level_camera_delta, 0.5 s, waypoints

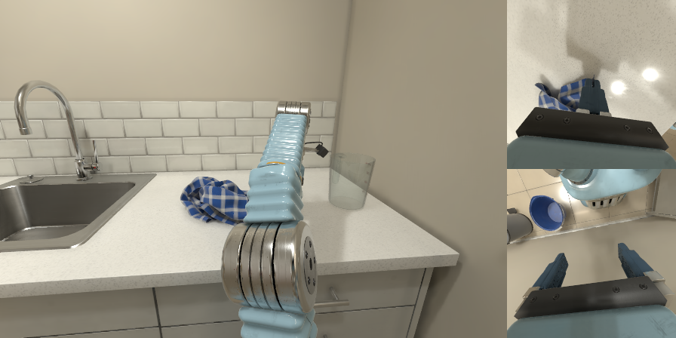R 353 262 -201, 0 100 0, -9 0 100, 94. L 88 249 539, 0 98 21, 11 21 -97, 2. Camera 1203, 0 29 96, 100 0 0

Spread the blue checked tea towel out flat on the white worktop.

R500500500500500500500 L528498567514460486498
